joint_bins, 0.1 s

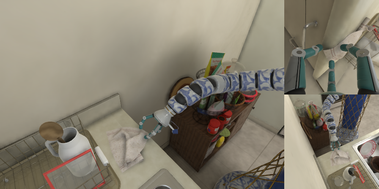R joints -22 2 28 27 52 -18 7, 798 -44 915, 68 40 -61, 53 31 79, 55, tips 0 -35 147, 30 17 147, -31 18 146. Torso joints 669. Camera 733 441 1573, 12 -76 -64, -99 -12 -4

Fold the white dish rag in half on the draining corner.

129 128 128 128 128 128 128 82 128 130 128 126 127 128 129 127 128 128
